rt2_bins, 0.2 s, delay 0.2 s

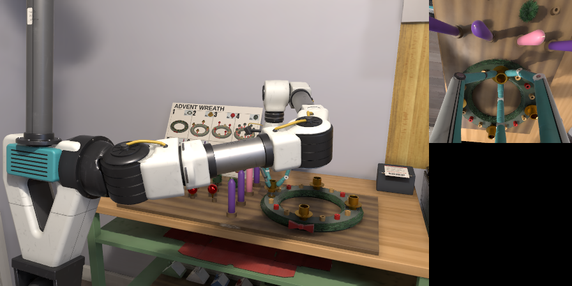R 587 -376 935, 0 0 -100, 93 -37 0, 23, tips 0 -16 198, 16 10 199, -16 10 199. Base. Camera -540 -656 1371, 89 38 -25, 39 -92 -1

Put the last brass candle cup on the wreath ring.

0 128 128 124 128 128 128 244 128 128 128 128 128 128 128 128 128 128 128 128
